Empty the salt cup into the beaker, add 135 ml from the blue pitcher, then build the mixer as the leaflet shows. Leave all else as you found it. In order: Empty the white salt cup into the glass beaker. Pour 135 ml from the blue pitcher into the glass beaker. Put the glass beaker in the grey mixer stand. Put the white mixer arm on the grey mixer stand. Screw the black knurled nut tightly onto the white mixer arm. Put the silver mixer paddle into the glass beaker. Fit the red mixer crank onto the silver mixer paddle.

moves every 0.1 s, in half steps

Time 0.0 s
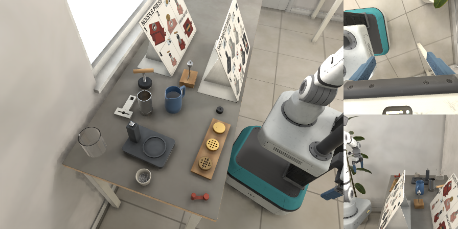C555 R621667309500600500442500419110e648574392

hold
R495492509
R486482522502498501500
R473468540503496503500
R462456555503494503500
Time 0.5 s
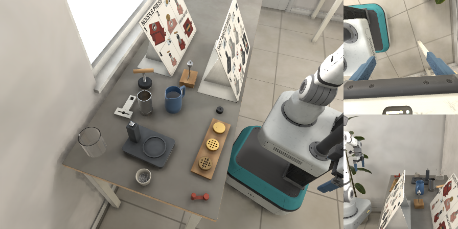C555 R617662315499600501443500418110e649574396

R457450564505492504500
R456450565505492504500
R457452561505494504500
R456452562506494505500
R456450562506492505500
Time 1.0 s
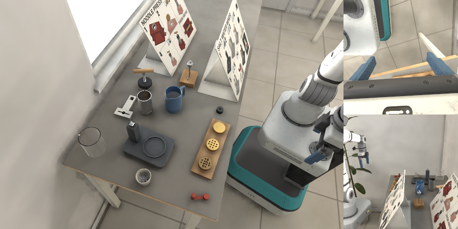C555 R605649332495600505449501414110e653573408

R456448562506492505500
R454446564505494504500
R453444562505494504500
R454446564507492504500
R459452565507492504500
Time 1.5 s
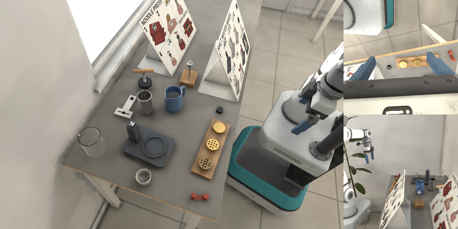C555 R593635349492599508455504411110e659574414

R465460570505494504500
R472464577505494504500
R480470581506494502500
R484476585506494502500
R489478589506494502500
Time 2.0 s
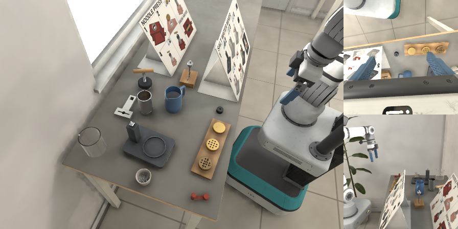C555 R587627370489599511460506409110e667575418

R490478593506494502500
R490478593506494502500
R490478593504494501500
R490480593504494501500
R487480590506494502500
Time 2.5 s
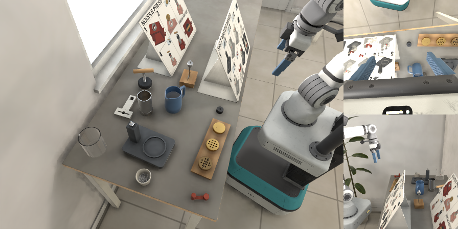C555 R585622394487598513465508407110e679577417

R487480590506494502500
R489478591507494501500
R489478594507494501500
R487480593506494502500
R491484580506494502500
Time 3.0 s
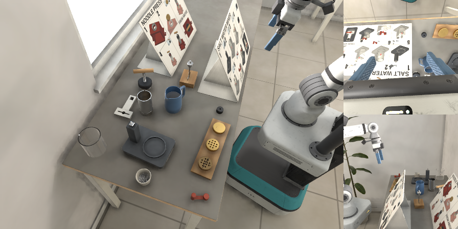C555 R582616418485597516470511405110e683578407

R493488563
R494492537503498500500
R497496516503498500500
hold
R500500500
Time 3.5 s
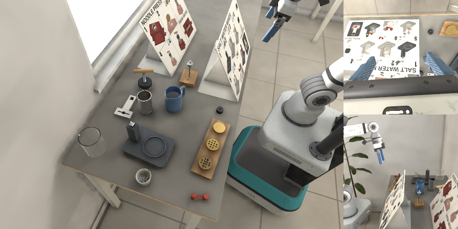C555 R582615425484597518472513405110e682577404

hold
hold
R492506491496506499470
R483512480490514499500
R468518469486520498500
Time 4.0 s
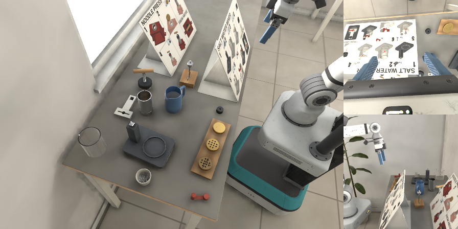C555 R579617422486598515466509406096e680577404

R462520461483526498500
R457522455481528497500
R457522455481528497500
R457522455480528498500
R457524455480528498500
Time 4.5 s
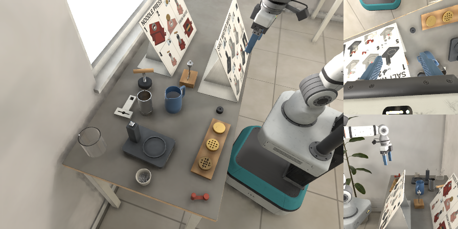C555 R568622410490600501443495418080e668574407

R457522455480528498500
R456522453480528498500
R456522453479528497500
R457522455479528497500
R456522456480528498500
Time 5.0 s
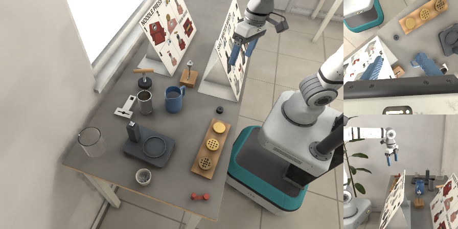C555 R556628398491599486424484437080e656573407

R456522456480528498500
R457522455480528498500
R459520456480528498500
R458520457480528498500
R455520458480528498500
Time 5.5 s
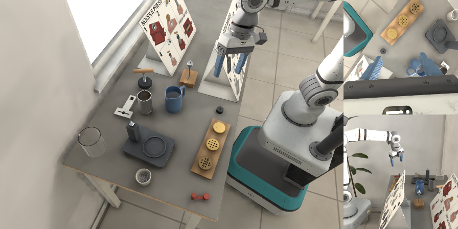C555 R545634387488595471410477463080e646573407

R453520456480528498500
R455520455480528498500
R452520455480528498500
R452518455481528497500
R453520456481528497500
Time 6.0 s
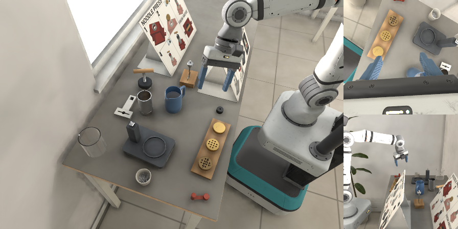C555 R532639375481589459403476491080e637575406

R456520456480528498500
R456520459480530498500
R456518459480530498500
R455520458480528498500
R453520456480528498500
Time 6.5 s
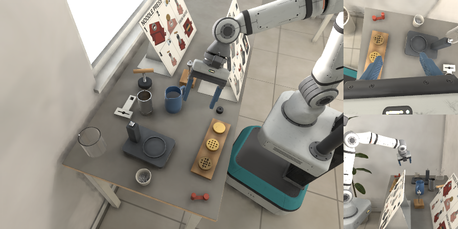C555 R520645364471582450405479521080e629576404

R455520458480528498500
R456520459480528498500
R455520460480528498500
R453522459480528498500
R452520458480528498500
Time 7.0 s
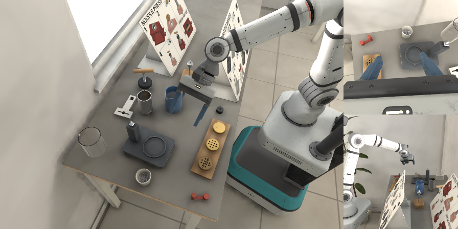C555 R508651352459573445413488548080e620579401

R452518458480528498500
R452516458480528498500
R454516462481528497500
R463514470486524498500
R474510478489516501500
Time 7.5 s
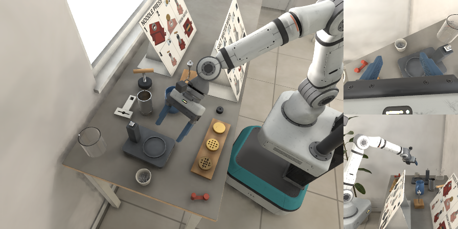C555 R496655343448566446427499569080e612583397

R488504487494508500500
hold
hold
hold
R499500502
R499500504
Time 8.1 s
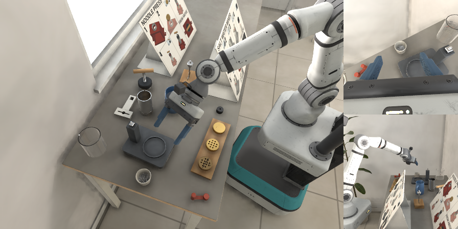C555 R495656342446565446429500570080e611583396

B500500501
B500500502
R500500500500502500500 B500500503
R499500502 B500500505
B500500506
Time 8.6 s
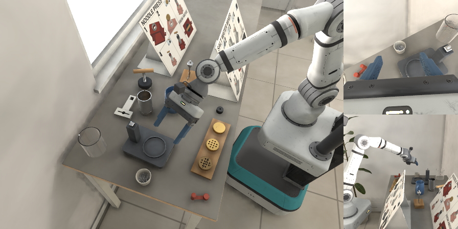C555 R495656342446565446429500571080e611583396

B500500508
R500500503 B500500509
R500498503 B500500510
R498500509 B500501511
R496500510500502500500 B501501512
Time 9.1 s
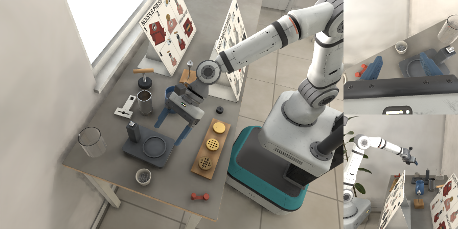C555 R496656341447565445428500570080e611583395

R496500510 B501501512
R494500513500502500500 B500501513
R494498516500504500500 B500501514
R495500517 B500501514
R494500519500504500500 B500501515
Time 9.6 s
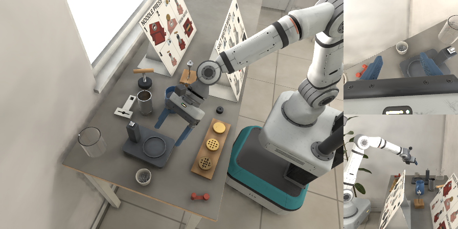C555 R496656340447565445428500570080e611583395

R494500519 B500501516
R493500517500504500500 B500501517
R491502522500504500500 B500502518
R493500523500504500500 B500502518
R492498525500504500500 B500502519
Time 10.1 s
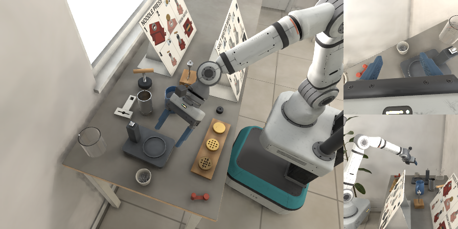C555 R497656339447565445428500569080e611583395

R490500523500504500500 B501502520
R490500526500504500500 B500502521
R490500529500506500500 B500502521
R489500530500506500500 B500503521
R489500530500506500500 B500503522
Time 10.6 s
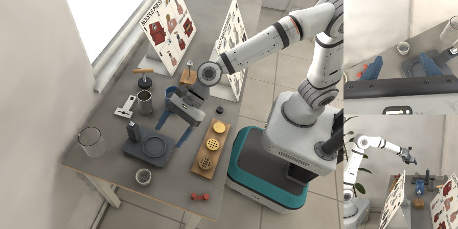C555 R497656339447565445428500569080e611583394

R488500532500506500500 B500503523
R488498535500506500500 B499503523
R485500535500506500500 B499504524
R487500533500506500500 B500504525
R488500535500506500500 B500504526
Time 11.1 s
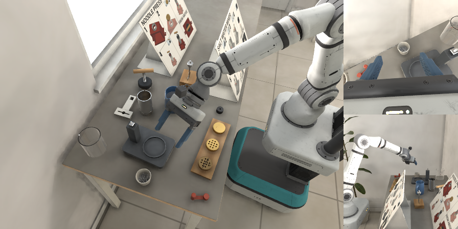C555 R497655338447565445428500569080e611583394

R487500536500506500500 B500504526
R487500539500506500500 B499505526
R487500539500508500500 B499505526
R486500541500508500500 B499505528
R484498539502506501500 B499505529
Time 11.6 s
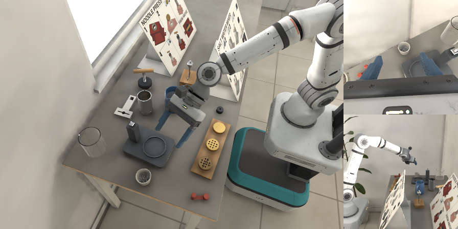C555 R497655339447564445428500569080e611582394

R486500541502506501500 B500506530
R486500541500508500500 B500506531
R484502542500508500500 B500506530
R483500546500508500500 B500507531
R483500546500508500500 B500507532
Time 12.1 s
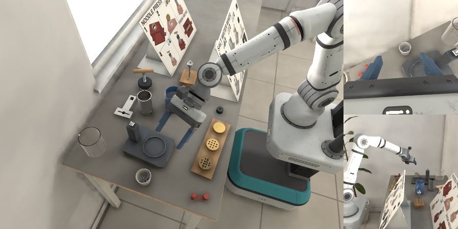C555 R497655337448564444427500568080e611582393

R482500548500510500500 B500507531
R483500549500510500500 B500508532
R480500549500508500500 B500508532
R482502551500508500500 B499509531
R482500551500510500500 B500509532
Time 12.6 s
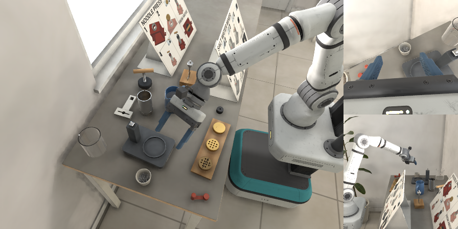C555 R497656338448564444427500568080e611582393

R482500551500510500500 B500510533
R482500551500510500500 B500510534
R482500551500508500500 B500510534
R481500552500508500500 B501511534
R478502555500510500500 B501511534
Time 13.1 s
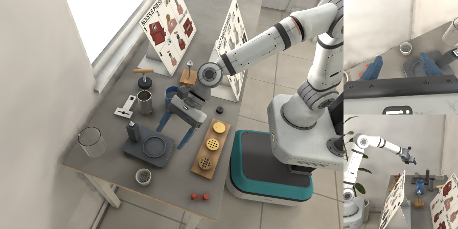C555 R498655337448564444427500568080e611582392

R481500555502510501500 B501511535
R479498557502510501500 B501512535
R482500554500510500500 B502513536
R479502554501510498500 B502513536
R479500557500510500500 B503513535
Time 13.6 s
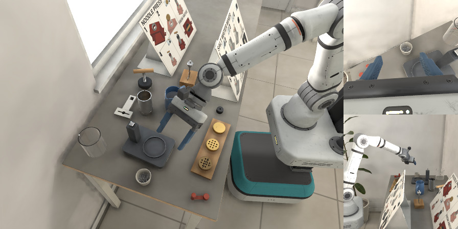C555 R498656337448564444427500568080e612582392

R480498559500512500500 B502514536
R478500561500512500500 B502514536
R480498559500510500500 B503515536
R479500557500510500500 B503516536
R479502557500510500500 B503516537
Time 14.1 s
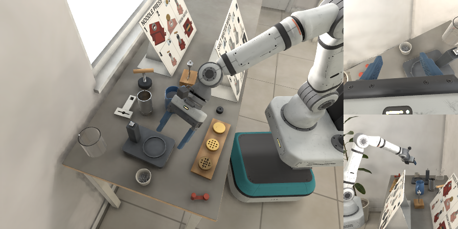C555 R498656338448564444427500568080e612582392

R481498558502510501500 B504516538
R478502555502510501500 B504517539
R478500558500512500500 B504517537
R479500564500512500500 B504518536
R477500565500512500500 B505518536
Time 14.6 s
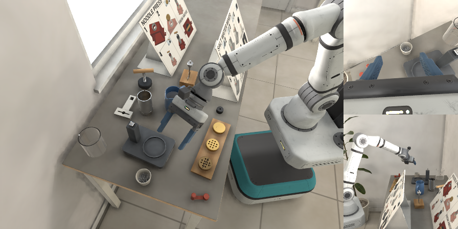C555 R499655337448564444427500568080e613581391

R479500564500512500500 B505519536
R477500562501512498500 B505519533
R479500567500512500500 B504520534
R479500564500512500500 B504521533
R477502565500512500500 B504521533
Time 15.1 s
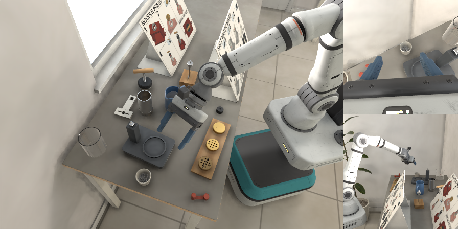C555 R498656338448564444427500568080e612581391

R477498562500510500500 B504522533
R477502560500510500500 B503522532
R479500564502512501500 B503523532
R480500562502512501500 B503523533
R479500557501510498500 B502524534
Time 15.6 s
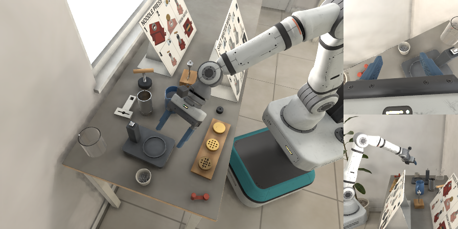C555 R497655339447564444427499569080e612581390

R481500558500510500500 B502524534
R481500558500510500500 B502525534
R481500558500510500500 B503525534
R480500559500512500500 B503526533
R480500562500512500500 B502526531
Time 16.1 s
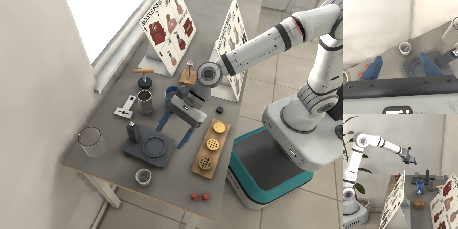C555 R498655337448564444427500568080e612581389

R477500565500512500500 B501527530
R477500565500512500500 B501527531
R481502558500510500500 B501528533
R485500553500510500500 B501528533
R482500554503510500500 B501529530
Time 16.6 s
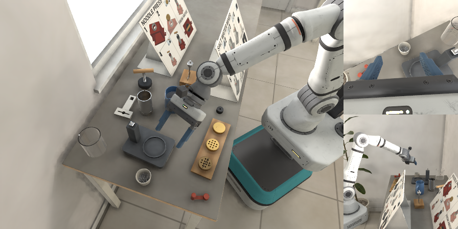C555 R497656338447564444427500569080e612581389

R481500561503510500500 B501529531
R480500559500510500500 B501530531
R479500557500510500500 B500530530
R482500556500510500500 B500531529
R482500556500510500500 B500531530
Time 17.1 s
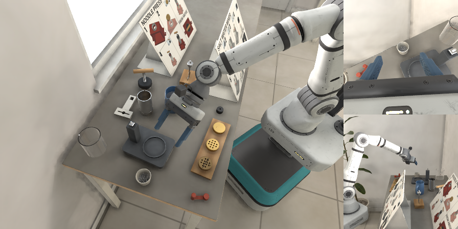C555 R496655339447564444427500569080e611581388

R482502554500510500500 B500532529
R484500555500510500500 B500532529
R484500555500510500500 B499532528
R482500556500510500500 B499533527
R484500555500510500500 B499533530
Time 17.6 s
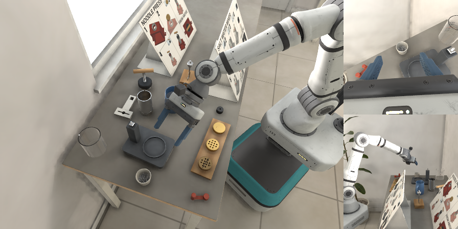C555 R496655340447564445428500569080e611580388

R483500546502510501500 B499534529
R485500548502510501500 B498534528
R486500552500508500500 B498534527
R485500551500508500500 B499535528
R483500549500508500500 B499535528
